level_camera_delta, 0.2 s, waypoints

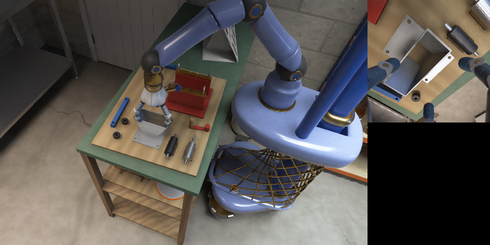R -64 794 649, -1 100 0, -14 0 -99, 94, tips 0 -54 147, 49 28 147, -47 27 146. Base. Camera 938, 5 79 61, 100 -6 0

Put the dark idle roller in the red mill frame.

R523497480501459500482t500507500i490494500m511494500
